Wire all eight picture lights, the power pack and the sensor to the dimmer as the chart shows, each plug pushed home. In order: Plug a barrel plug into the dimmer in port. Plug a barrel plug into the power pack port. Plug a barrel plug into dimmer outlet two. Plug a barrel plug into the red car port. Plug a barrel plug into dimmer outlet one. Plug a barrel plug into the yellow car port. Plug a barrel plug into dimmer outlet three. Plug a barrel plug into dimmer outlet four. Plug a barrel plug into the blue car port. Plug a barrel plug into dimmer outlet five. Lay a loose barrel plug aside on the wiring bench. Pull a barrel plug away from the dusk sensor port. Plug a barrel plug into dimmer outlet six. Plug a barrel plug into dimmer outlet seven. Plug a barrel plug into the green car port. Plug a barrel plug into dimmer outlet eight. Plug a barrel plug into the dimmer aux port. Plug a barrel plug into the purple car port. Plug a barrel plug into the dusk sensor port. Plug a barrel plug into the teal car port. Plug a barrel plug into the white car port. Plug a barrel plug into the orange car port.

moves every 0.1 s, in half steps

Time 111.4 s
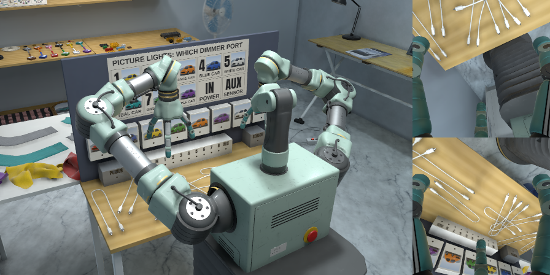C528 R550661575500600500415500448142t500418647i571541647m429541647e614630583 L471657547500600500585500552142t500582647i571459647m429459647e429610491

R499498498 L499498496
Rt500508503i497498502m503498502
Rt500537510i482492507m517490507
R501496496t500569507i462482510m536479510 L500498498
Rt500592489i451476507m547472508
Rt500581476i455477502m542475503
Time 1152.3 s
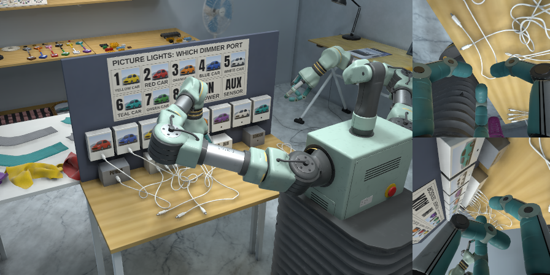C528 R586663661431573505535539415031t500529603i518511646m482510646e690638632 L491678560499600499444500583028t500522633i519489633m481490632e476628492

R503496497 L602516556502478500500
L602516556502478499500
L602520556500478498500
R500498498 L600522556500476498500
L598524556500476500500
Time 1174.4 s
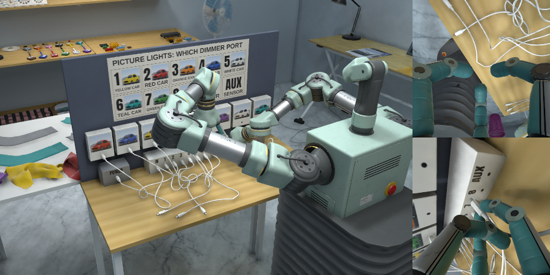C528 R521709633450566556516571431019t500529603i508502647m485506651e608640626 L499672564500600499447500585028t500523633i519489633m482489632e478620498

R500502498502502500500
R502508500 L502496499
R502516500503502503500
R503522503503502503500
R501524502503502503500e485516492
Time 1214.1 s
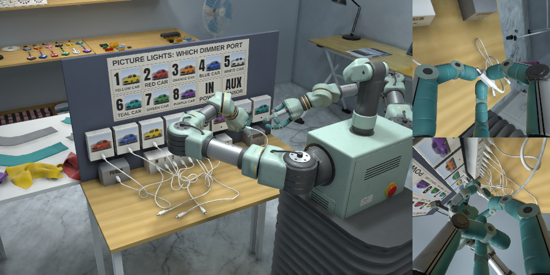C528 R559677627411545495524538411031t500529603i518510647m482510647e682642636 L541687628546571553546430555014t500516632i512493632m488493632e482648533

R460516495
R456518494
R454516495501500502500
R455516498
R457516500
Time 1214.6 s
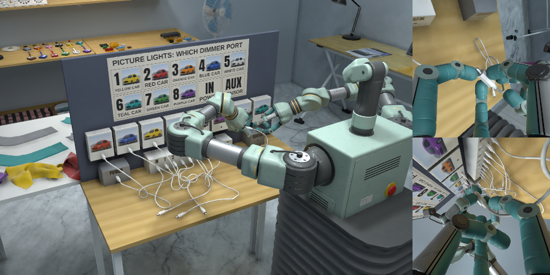C528 R549682627411545495525539411031t500529603i518510647m482510647e672646639 L541687628546571553546430555014t500516632i512493632m488493632e482648533

R463514502500500500500e455506508
R471510501
R484504500
hold
hold
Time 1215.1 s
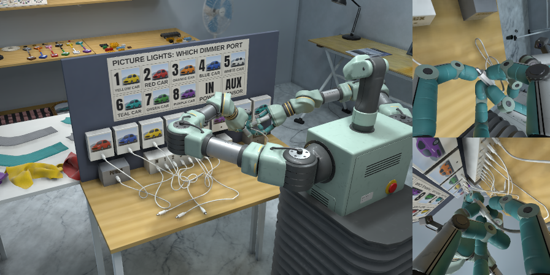C528 R544684628411545495525538411031t500528603i518510647m482510647e666647640 L541687628546571553546430555014t500516632i512493632m488493632e482647533

R500496498 L502496499
hold
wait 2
Ri495497501m505498501
hold
Rm505497501
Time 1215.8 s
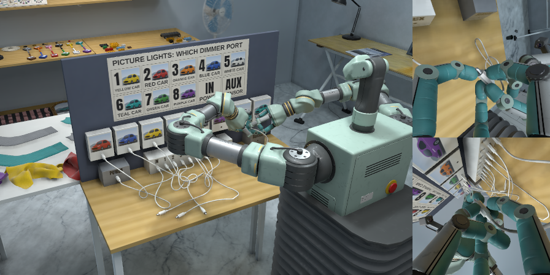C528 R544684628411545495525538411026t500528603i515508648m485509648e666647640 L541687628546571553546430555014t500516632i512493632m488493632e482647533

Ri495497500m505497500
Ri494497499
Ri494497499m505497500
Ri493497498
Ri493497498m505497500
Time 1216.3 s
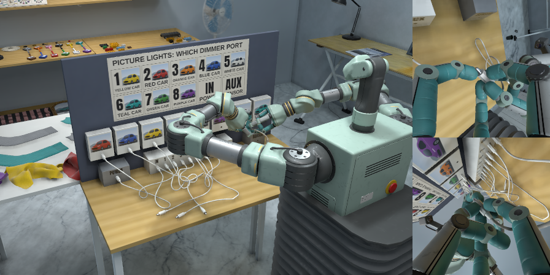C528 R544684628411545495525538411022t500529603i511506648m486507650e666647640 L541687628546571553546430555014t500516632i512493632m487493632e482647533

Ri492496497m507497498
Ri491496497
Ri489496495 Lt500496498i498503498
Rt500500499i488496494 Lt500496497m501502499
Li497504497
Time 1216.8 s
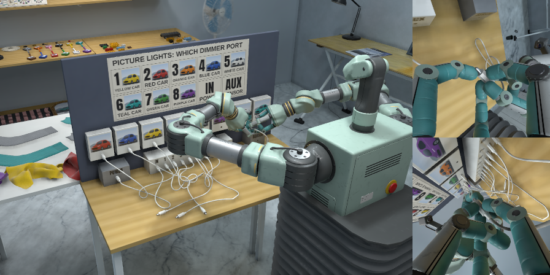C528 R544684628411545494525538411021t500529602i510505648m486506650e666647640 L541687628546571553546430554013t500516632i512493632m488493632e482647533

Lt500497498i498503498m501501500
Lt500499500i499501499m500501500
Lt500501500i501500500m499499500
Lt500502500i502499500m498499500
Lt500504500i503498500m496498500
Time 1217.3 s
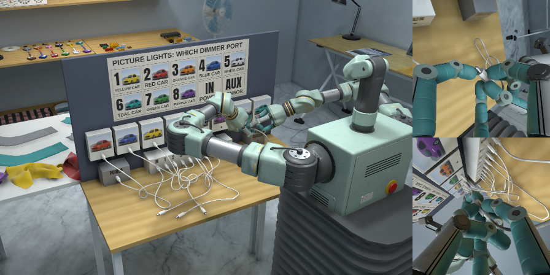C528 R544684628411545495525538411020t500529602i509504648m486506650e666647640 L541687628546571553546430555017t500518632i514492633m487493632e482647533

Lt500505500i504498500m495498500
Lt500505500i505497500m495497500
hold
Lt500501501m498498501
hold
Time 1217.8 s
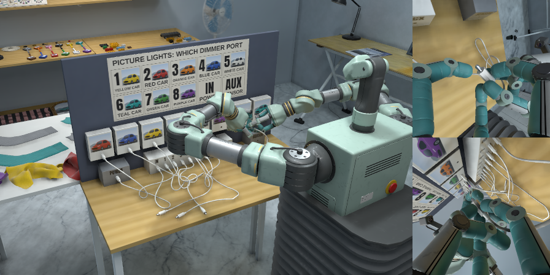C528 R544684628411545495525538411020t500528602i508502647m485506650e666647640 L541687628546571553546430555028t500523633i519489633m481489632e482647533

Lt500499500
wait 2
L495498503
L488498507
L478496513
L472494514
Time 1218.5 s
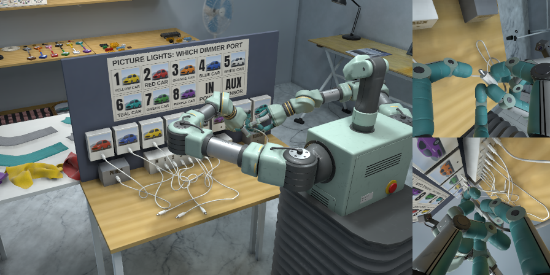C528 R544684628411545495525538411020t500529602i508502647m485506650e666647640 L539687629546571553546430555028t500522632i519489633m481489633e482647534

L469488511
L469482503
L470474495
L475472486
L479468483
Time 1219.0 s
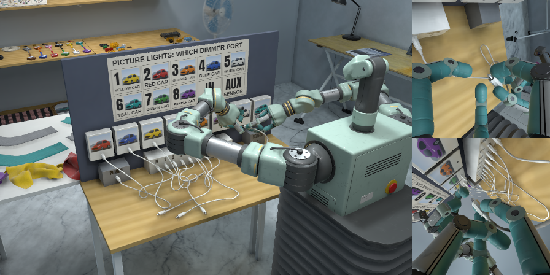C528 R544684628411545495525538411020t500528602i508502647m485506650e666647640 L532683630546571553546430554028t500522632i519489633m481489633e482646532

L482470481
L486472482
L490478483
L494486488
hold
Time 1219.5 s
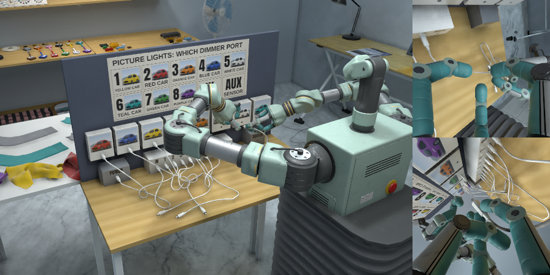C528 R544684628411545495525538411020t500529602i508502647m485506650e666647640 L528678627546571553546430554028t500522632i519489633m481489633e480643528

hold
hold
hold
L499494487497492503500
L494492474492484506500
L490490457487474511500
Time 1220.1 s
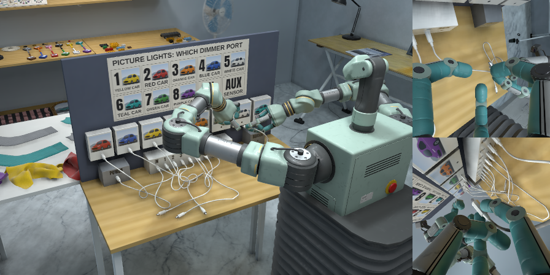C528 R544684628411545495525538411020t500529602i508502647m485506650e666647640 L527678624541574554544432559028t500522632i519489633m481489633e480641527

L485490447485466513500
R499500496505504497500 L485488441483462512500
R495504497510508494500 L483488441481462510500
R491510496514512491500 L483488441479462510500
R488514499517514488500 L481490442477462509500
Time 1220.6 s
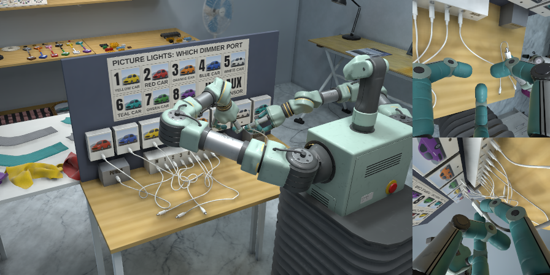C528 R543685628413548502522543412020t500529602i508502647m485506650e664649640 L523676611519584551529445579028t500522632i519489633m481489633e478632520

R485516501518516486500 L480488444478462507500
R483514502518516486500 L482488445478462505500
R483516502518516486500 L482490443478462505500
R485520505520516484500 L482490443478462505500
R485522505520518484500e439482496 L480490444477462503500
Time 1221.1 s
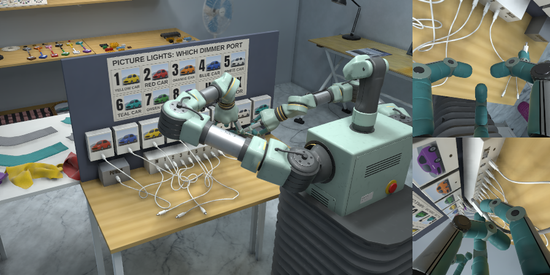C528 R539690629420557520517553417020t500529602i508502647m485506650e654648640 L518675598502592539505461592028t500522632i519489633m481489633e479623516

R483522504518518484500 L480490444477462501500
R482524506518518484500 L478492444476462498500
R482522508518516484500 L478488444478462497500
R484528509519516482500 L478490444478462497500
R481530510517516481500 L481490442479462495500e504478484
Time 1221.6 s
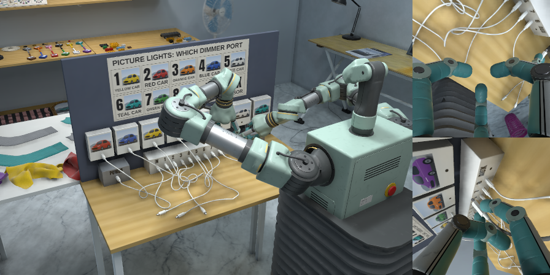C528 R535697632432562538514562423020t500529602i508502647m485506650e639644638 L512673585494597522476477594028t500522632i519489633m481489633e481619512

R481532512517516481500 L479492442477462495500
R480534514517516481500 L478490444477462493500
R480538514517516481500 L478492444479462491500
R478538513515514481500 L480492446479464491500
R481534512514512483500 L481494450483468492500
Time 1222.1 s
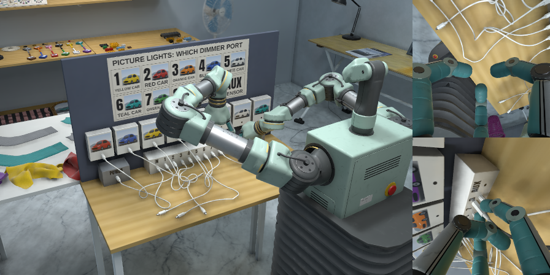C528 R531705636446566553515569430020t500529602i508502647m485506650e623642634 L507672572497600504448495585028t500522632i519489633m481489633e480617506

R485526511511510486500 L487494460485474492500
R494516509 L494494474
R499506504
R502500500500502500500
R502496499 L504498499500500500500
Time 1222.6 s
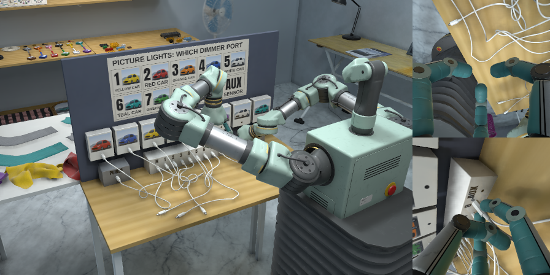C528 R529709637452566558516571432020t500529602i508502647m485506650e617643631 L505671568500600499441500581028t500522632i519489633m481489633e480617503

hold
Re495496497 L502498499
R502502499e495492497
R504510501502500500500e489490493
R503518503503500503500e482488490
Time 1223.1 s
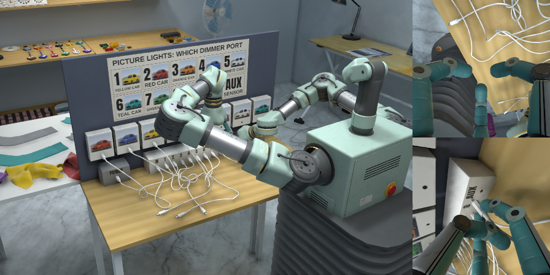C528 R529710637452566558516572432020t500528602i508502647m485506650e615641630 L505671568500600500441500580028t500522632i519489633m481489633e480617503

R500522502505500503500e473484483
R500524502e471484483
R500524502e473490483
R500522502e476496486
R498524501
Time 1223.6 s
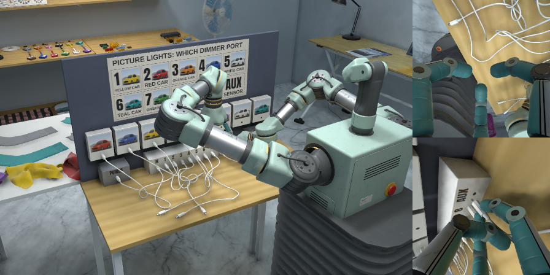C528 R528716638451564560515573434020t500529601i508502647m485506650e610638627 L505672568500600500441500580028t500522632i519489633m481489633e480617503

R498520501e482508490
R498518500
hold
hold
hold
hold
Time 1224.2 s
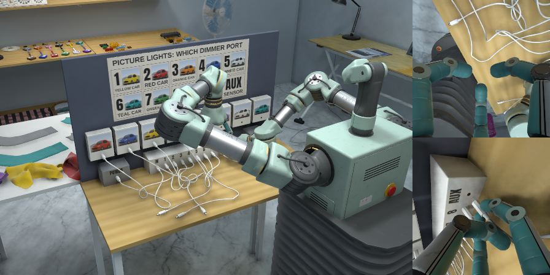C528 R527719638451564559515573434020t500529602i508502647m485506650e608639625 L505671568500600500441500580028t500522632i519489633m481489633e480617503

R502498500
hold
R501498504
R499498506498500500500
R498498508496500499500
R496496507496500499500
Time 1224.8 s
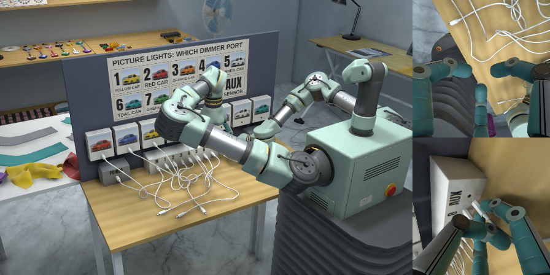C528 R527719639451565559515572433020t500529601i508502647m485506650e608639626 L505672568500600500441500580028t500522632i519489633m481489633e480617503

R499496506
hold
hold
R502498499500500500500
hold
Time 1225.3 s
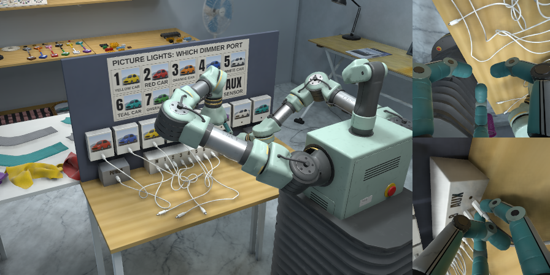C528 R526719640452565558515572432020t500529602i508502647m485506650e609639626 L505672568500600500441500580028t500522632i519489633m481489633e480617503

hold
hold
hold
R504496501
R506496501
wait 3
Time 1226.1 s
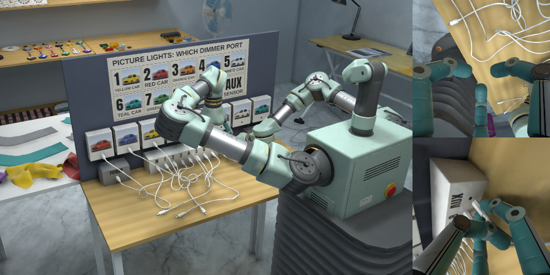C528 R527719640452566558515572432020t500528602i508502647m485506650e609639626 L505672568500600500441500580028t500522632i519489633m481489633e480617503

hold
R502496500
R500494500
hold
R500496498
hold
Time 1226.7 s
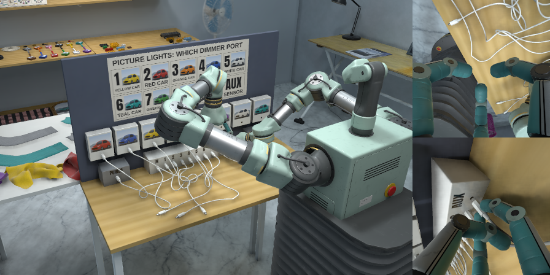C528 R526719640452566558515572432020t500529601i508502647m485506650e609639626 L505672568500600500441500580028t500522632i519489633m481489633e480617503

hold
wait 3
R502498500
R500498500
R500498502
R499498504
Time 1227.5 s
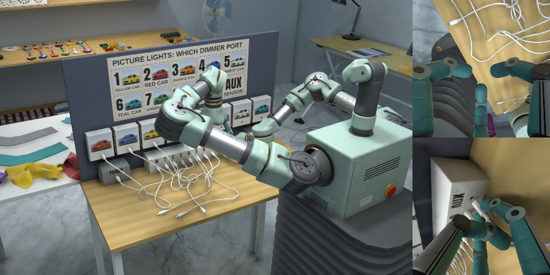C528 R526719640452566558515572432020t500529602i508502647m485506650e608639626 L505672568500600500441500580028t500522632i519489633m481489633e480617503

R501498506
R501498506
R501496506
R500496508
R500496508e493500496
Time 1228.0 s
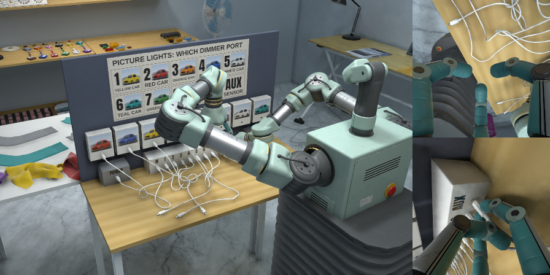C528 R525719641452566558515572432020t500528602i507502647m485507651e609640626 L506671568500600500441500580028t500522632i519489633m481489633e480617503

R498498508
R498496508
hold
hold
hold
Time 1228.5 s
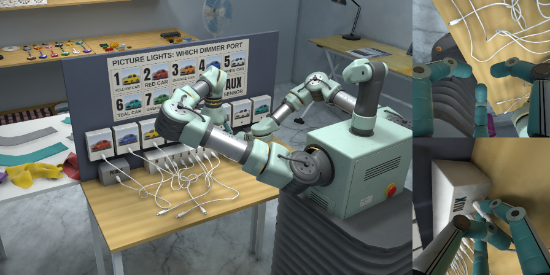C528 R525719642452566558516571432020t500529601i507503646m484508651e608639626 L506671568500600500441500580028t500522632i519489633m481489633e480617503

Rt500499499i504502500m503500498
Rt500499500i505503500m496505500
Rm497505500
Ri504503499m496504499
Rt500500497i504503499m495503499
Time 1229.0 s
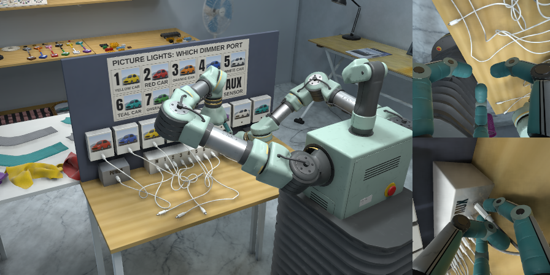C528 R525719643452566558515572432026t500528601i512506646m482512650e608639626 L505672568500600499441500580028t500522632i519489633m481489633e480617503

Rt500500498i505503500m496501499
Rt500499497i506504501m499499498
Ri504503501m502498498
Rt500500499m503498498
Rt500500501
Rm501499499
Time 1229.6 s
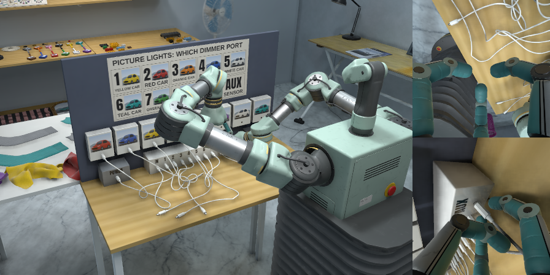C528 R525719643452566558515572432030t500528600i518510646m482511647e608639626 L505672568500600500441500580028t500522632i519489633m481489633e480617503

Rt500501502
Rt500501502
R503498497498500500500t500501503
R506498493493498496500
R507496487483494492500
R508496483480492489500
R508496481478492489500
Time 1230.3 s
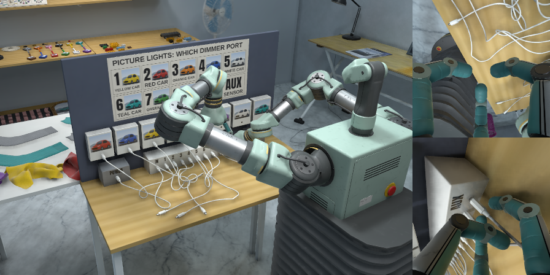C528 R526719640454573550521564426031t500528602i518510646m482511647e610638627 L505672568500600500441500580028t500522632i519489633m481489633e480617503

R506496485485494492500
hold
hold
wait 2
R502498500
hold
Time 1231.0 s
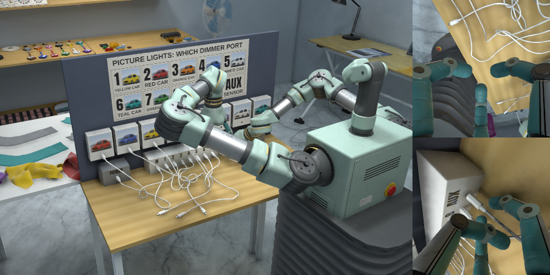C528 R526719639454576546524560424031t500528602i518510646m482511647e611637627 L505672568500600500441500580028t500522632i519489633m481489633e480617503

hold
hold
Ri491495500m508495500
Ri491495501m509495501
Ri491495500m509494500
Ri494497499m507496499
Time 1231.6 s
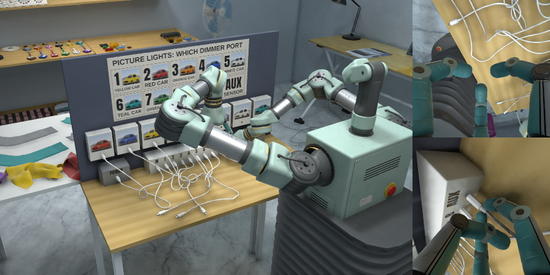C528 R526719639454576546524560424020t500528602i511506647m489507648e611637627 L505672568500600500441500580028t500522632i519489633m481489633e480617503

Ri496498499
Ri494497498m506497498
Ri492496497m508496497
Ri489495496m510495496
Ri487495495m512495495
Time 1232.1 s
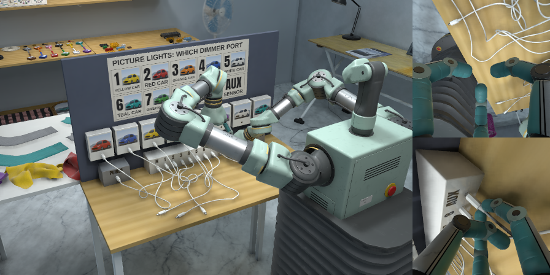C528 R526719639454577545524560424016t500528602i509504648m491504648e611637627 L505671568500600500441500580028t500522632i519489633m481489633e480617503

Rt500500499i486495494m513495494
R503496503500500500500t500500498i485495492m515495492
hold
hold
R501498504
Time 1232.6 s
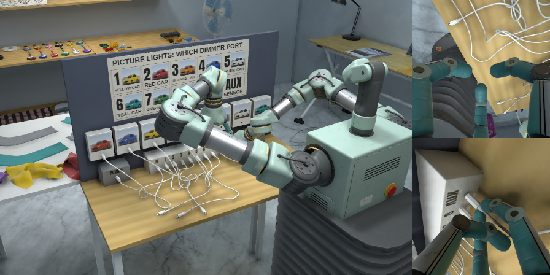C528 R526719639455577545525559423015t500528600i508503648m491503648e611637627 L505672568500600500441500580028t500522632i519489633m481489633e480617503

R501496506
R498496508
R498496510t500500502i498502498m504502498
R497496512i497503497m505503497
R497496512i497503497m507502496
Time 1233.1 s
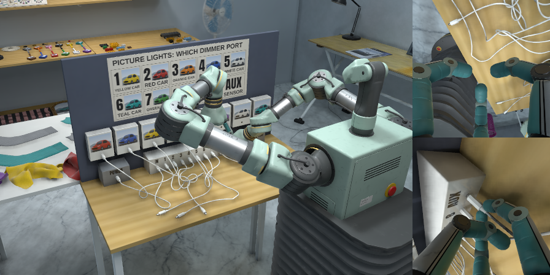C528 R525719640455577545525559423019t500528602i510507647m491507647e611638627 L505671568500600500441500580028t500522632i519489633m481489633e480617503

Rt500500499i494500495m509499494
R501496506i491495495m510494494
Ri488491494m511490493
R501496504
hold
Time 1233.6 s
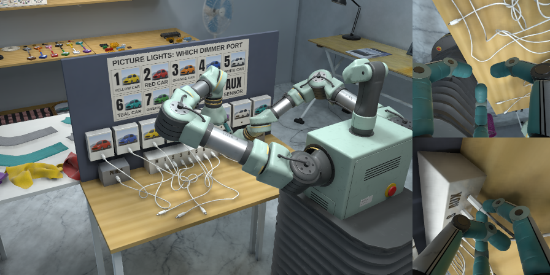C528 R525719640455577545525559423017t500528601i509505646m492505646e611638627 L506671567500600500441500580028t500522632i519489633m481489633e480617503

Rt500500501i496498500m502498501
Rt500500502i494497501m503497502
Ri492496500m505496501
Ri490493498m507494499
Ri488491494m510491495
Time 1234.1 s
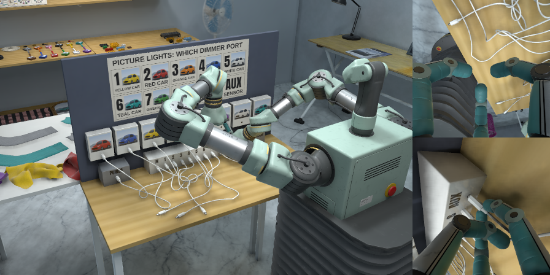C528 R525719640455577545525559423018t500528603i508506650m490506650e611638627 L506671568500600500441500580028t500522632i519489633m481489633e480617503

Rt500500498i490490492m511490492
R500496508
hold
hold
hold
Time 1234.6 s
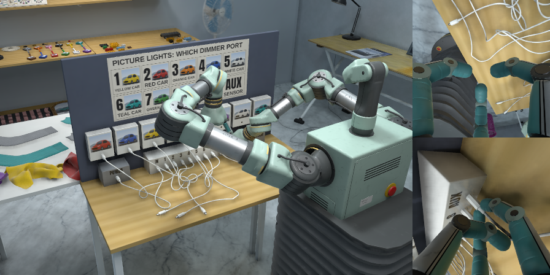C528 R525719640455577545525559423015t500528601i509502648m491502648e611638627 L505672568500600500441500580028t500522632i519489633m481489633e480617503

hold
hold
hold
hold
R500496508
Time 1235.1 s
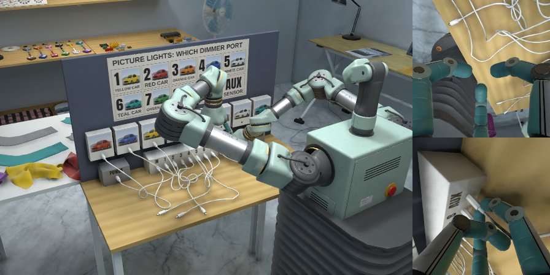C528 R525719640455577545525559423015t500528601i509502648m491502648e611638627 L506671568500600500441500580028t500522632i519489633m481489633e480617503

R500496510
hold
R499494512
R499494512
R499494512
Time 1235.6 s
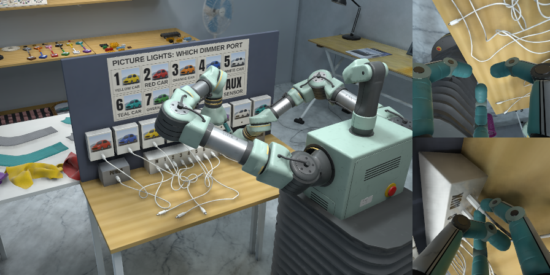C528 R525719640455577545525559423016t500528601i509503648m491503648e611638627 L506671568500600500441500580028t500522632i519489633m481489633e480617503

hold
R499496512
hold
hold
hold
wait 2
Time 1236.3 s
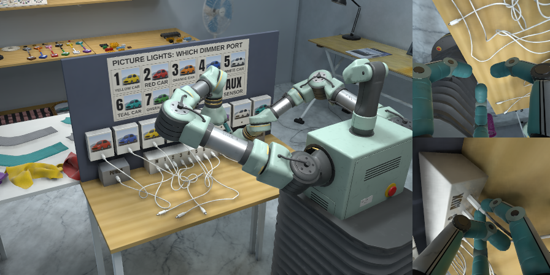C528 R525719640455577545525559423016t500528601i509503648m491503648e611638627 L506671568500600500441500580028t500522632i519489633m481489633e480617503

R503496507
R503496505
R506498501
R506498499
R506498499
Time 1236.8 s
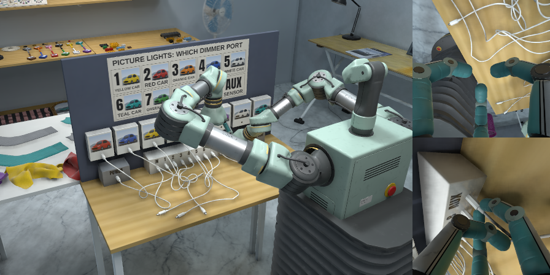C528 R525719640455577545525559423015t500528601i509501647m490501648e611638627 L505672568500600500441500580028t500522632i519489633m481489633e480617503

hold
hold
Rt500500502i509505501m491505501
Rt500499500i509505500m491505500
Rt500500499i509505499m491505499
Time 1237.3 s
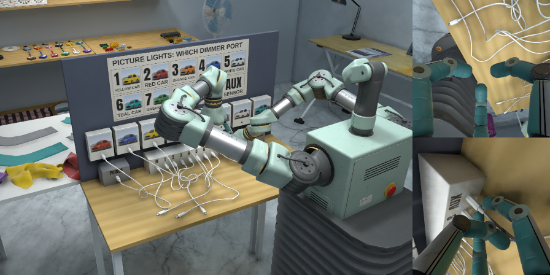C528 R525719640455577545524560424023t500528602i514504647m484504648e611638627 L505672568500600500441500580028t500522632i519489633m481489633e480617503

Rt500500499i509506500m491506500
Ri504505500m497505500
Ri501504501m500504500
Rt500500501i499503500
Rm502501499
Rt500500501
Rt500500501
hold
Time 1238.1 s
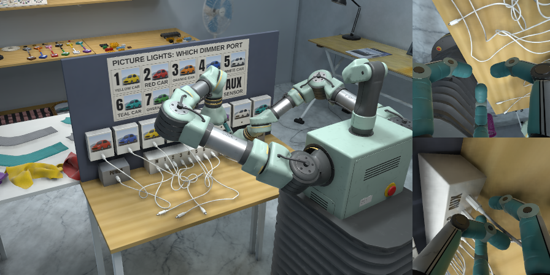C528 R526719640455577545524560424031t500528602i518510647m482510647e612638627 L505672568500600500441500580028t500522632i519489633m481489633e480617503

hold
R507486497
R511472496
R517454496e512466501
R523442497
R537430500498498501500
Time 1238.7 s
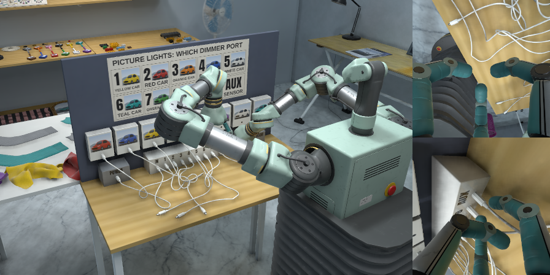C528 R528713640454577546524560424031t500528603i518510647m482510647e614632628 L505671568500600500441500580028t500522632i519489633m481489633e480617503

R552420506495498503500
R568418518493496504500e588446520
R579422524490494506500
R583430530488492507500
R587436530488490509500e625476519
